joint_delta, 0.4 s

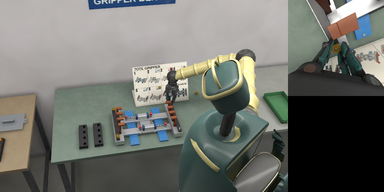R joints 98 63 54 99 -91 -61 110, 695 -457 96, 0 -1 -100, 96 27 -1, 23. Torso joints 839. Base. Camera -256 759 1568, 52 -51 -68, -69 -72 2

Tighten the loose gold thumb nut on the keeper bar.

R515499487505504500948491 T493 B500500500
